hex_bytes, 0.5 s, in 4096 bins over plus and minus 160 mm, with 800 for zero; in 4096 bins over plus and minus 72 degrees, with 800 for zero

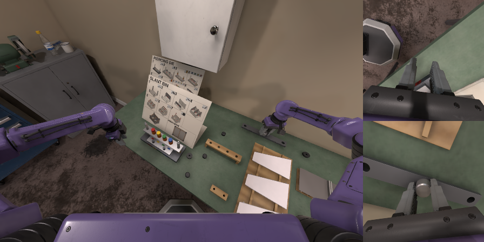R 513 641 410, 0 100 0, -100 0 7, 30. L -312 574 319, 0 100 0, -13 0 99, 29. Base. Head 0 52. Camera 675, 0 79 62, 100 0 0

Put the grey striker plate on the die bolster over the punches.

7FA7FA6DA800800800FFF800800800800800800B01800800800800800
